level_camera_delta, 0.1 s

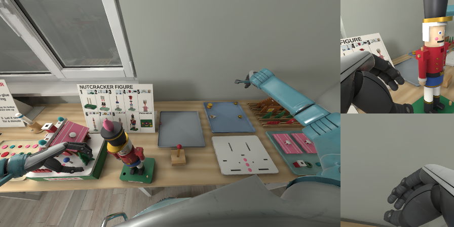R 472 401 599, 22 91 35, 42 -41 81, 12, tips 15 33 125, 24 60 125, 7 60 125. L -313 422 145, 67 74 -7, -39 26 -89, 36, tips 15 -22 124, 24 -72 125, 6 -72 126. Base. Head -16 48. Camera 624, 0 74 67, 100 0 0

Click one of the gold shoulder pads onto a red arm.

R518503516511509498501t500500500i501499500 L500500500t500500500i500500500m500500500
